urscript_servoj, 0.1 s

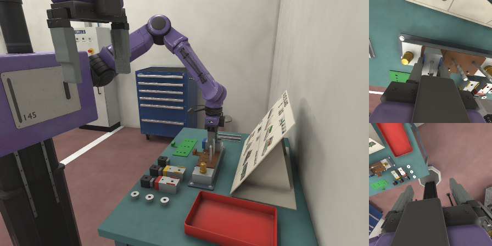R joints 145 23 60 83 99 117 -171, 478 -105 424, 0 0 -100, 0 -100 0, 94. L joints 139 42 2 99 -35 -51 34, 480 415 70, 0 0 -100, 18 -98 0, 38. Torso joints 798. Base. Camera 773 -366 468, -44 82 -35, 88 47 -2
servoj([2.5254, 0.4086, 1.0528, 1.4410, 1.7270, 2.0447, -2.9898]) # right
rq_move(0) # right
servoj([2.4212, 0.7275, 0.0319, 1.7235, -0.6093, -0.8956, 0.5951]) # left
rq_move(153) # left
set_torso([0.798])
set_base([0.000, 0.000, 0.0000])

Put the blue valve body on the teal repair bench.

servoj([2.5271, 0.4114, 1.0531, 1.4447, 1.7270, 2.0443, -2.9886]) # right
servoj([2.4751, 0.7218, 0.0196, 1.7374, -0.5840, -0.9352, 0.6008]) # left
rq_move(169) # left
set_base([0.000, 0.000, -0.0001])
